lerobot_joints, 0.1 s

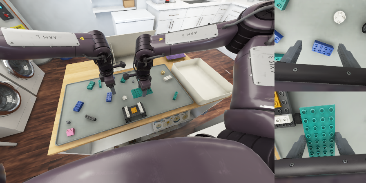R joints 115 31 -115 109 -72 15 70, 452 -116 81, 1 0 -100, 99 11 1, 63. L joints 118 15 -121 91 -65 26 82, 507 59 92, 0 0 -100, -99 -11 1, 78. Torso joints 688. Base. Head -12 54. Camera 128 -16 539, 57 -12 -81, -21 -98 0
{"right_j1.pos": 114.8, "right_j2.pos": 30.6, "right_j3.pos": -115.1, "right_j4.pos": 108.7, "right_j5.pos": -71.9, "right_j6.pos": 15.4, "right_j7.pos": 69.6, "right_grip.pos": 57, "left_j1.pos": 117.8, "left_j2.pos": 14.7, "left_j3.pos": -121.3, "left_j4.pos": 91.4, "left_j5.pos": -65.4, "left_j6.pos": 26.3, "left_j7.pos": 81.5, "left_grip.pos": 71, "t1.pos": 688.1, "forward.pos": 0.0, "left.pos": 0.0, "turn_left.pos": 0.0, "pan.pos": -12.1, "tilt.pos": 54.0}

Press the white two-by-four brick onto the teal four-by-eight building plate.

{"right_j1.pos": 118.1, "right_j2.pos": 27.8, "right_j3.pos": -113.4, "right_j4.pos": 115.8, "right_j5.pos": -70.7, "right_j6.pos": 17.7, "right_j7.pos": 78.9, "right_grip.pos": 48, "left_j1.pos": 116.9, "left_j2.pos": 15.2, "left_j3.pos": -125.7, "left_j4.pos": 84.4, "left_j5.pos": -64.4, "left_j6.pos": 28.2, "left_j7.pos": 73.3, "left_grip.pos": 71, "t1.pos": 687.9, "forward.pos": 0.0, "left.pos": 0.0, "turn_left.pos": 0.0, "pan.pos": -12.2, "tilt.pos": 54.0}
